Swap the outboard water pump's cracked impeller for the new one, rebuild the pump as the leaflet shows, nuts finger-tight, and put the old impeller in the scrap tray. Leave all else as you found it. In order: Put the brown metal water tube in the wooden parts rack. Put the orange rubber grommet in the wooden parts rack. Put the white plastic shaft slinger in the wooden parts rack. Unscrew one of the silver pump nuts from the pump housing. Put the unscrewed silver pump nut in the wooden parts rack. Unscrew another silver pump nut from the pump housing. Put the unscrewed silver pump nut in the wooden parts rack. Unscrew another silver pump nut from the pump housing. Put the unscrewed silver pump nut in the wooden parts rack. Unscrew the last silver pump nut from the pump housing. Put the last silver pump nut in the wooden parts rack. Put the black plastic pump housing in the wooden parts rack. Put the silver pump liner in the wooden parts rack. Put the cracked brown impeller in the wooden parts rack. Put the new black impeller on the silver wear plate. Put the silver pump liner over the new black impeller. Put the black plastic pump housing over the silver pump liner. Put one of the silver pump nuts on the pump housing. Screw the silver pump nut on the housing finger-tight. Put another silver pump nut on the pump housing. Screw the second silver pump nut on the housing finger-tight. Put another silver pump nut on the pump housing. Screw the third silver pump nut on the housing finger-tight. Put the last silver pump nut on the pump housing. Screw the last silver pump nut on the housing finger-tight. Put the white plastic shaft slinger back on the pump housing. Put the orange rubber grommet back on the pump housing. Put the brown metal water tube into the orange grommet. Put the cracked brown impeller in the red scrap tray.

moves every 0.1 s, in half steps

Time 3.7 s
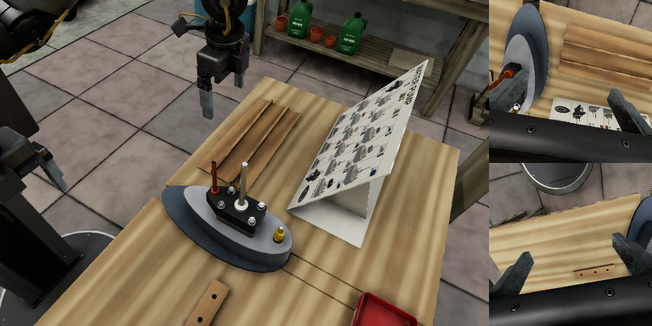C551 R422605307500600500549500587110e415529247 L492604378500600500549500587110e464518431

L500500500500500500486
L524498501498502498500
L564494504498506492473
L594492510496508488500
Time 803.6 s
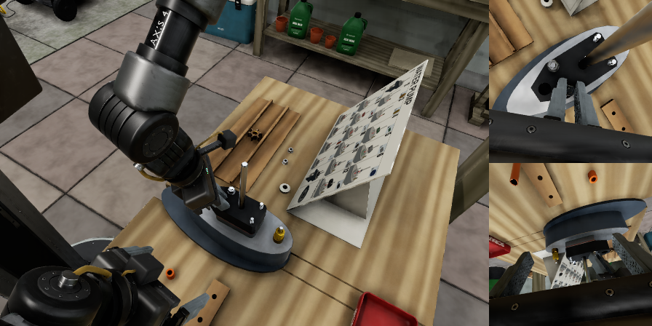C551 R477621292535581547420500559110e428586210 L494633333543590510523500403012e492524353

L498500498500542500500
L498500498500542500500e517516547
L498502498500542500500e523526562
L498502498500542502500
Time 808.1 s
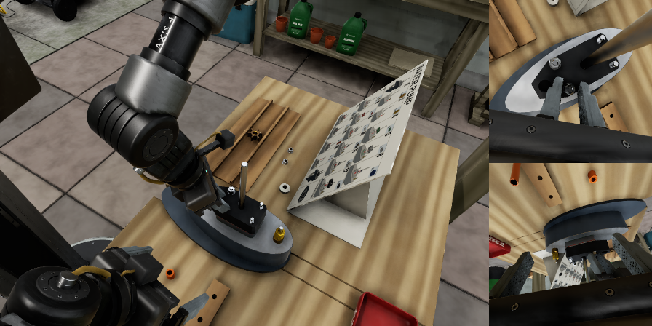C551 R477621292535581547420500559110e427586210 L494633333541590516537499407022e493528355

L500500502502458500500e483482465
L498498502502458500500
L498498502500458500500
L498500500500458500500
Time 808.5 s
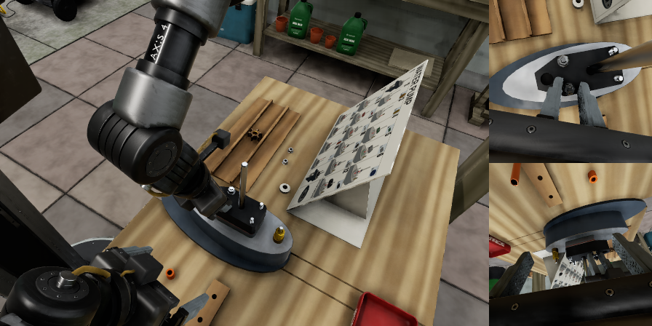C551 R477621292535581547420500559110e428586210 L494633333534590528563500422022e491527350

L500500502500458500500e496504489
L498500502500458500500
L498498502500458500500e494494489
L498500502500466500500e492488487
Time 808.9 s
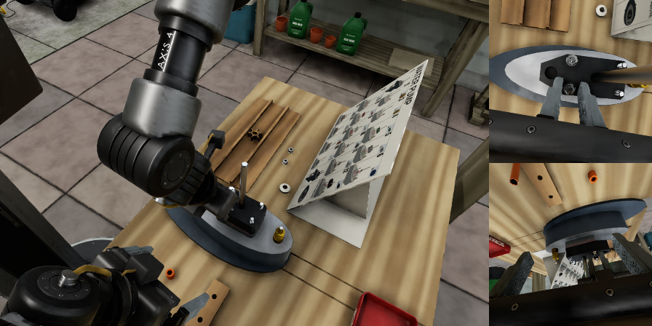C551 R477621292535581547420500559110e428586210 L493633334525590536583500444022e490527348

hold
hold
hold
L500498500500500500478
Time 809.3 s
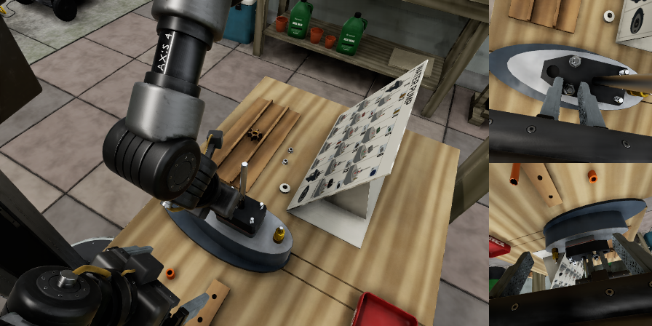C551 R477621292535581547420500559110e428586210 L493633334522590538587500451022e489526347

hold
hold
hold
hold
hold
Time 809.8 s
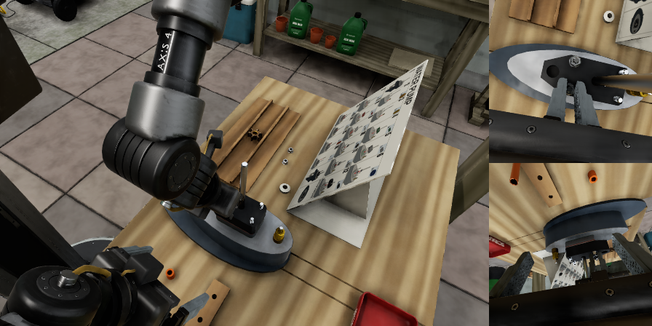C551 R477621292535581547420500559110e428586210 L493633334522590538587500451012e489526347

L500500500500510500500
L500502500500526500500
L502502498500538500500
L502502498500540502500
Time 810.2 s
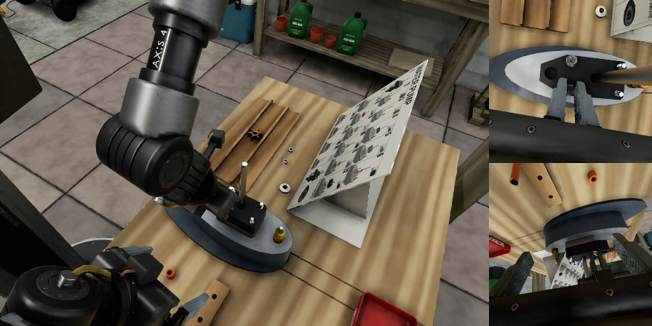C551 R477621292535581547420500559110e428586210 L494633334527590535579500438012e489525347

L502502498500542502500
L502502498500542500500
L502502498500542500500e499490504
L502504498500542500500
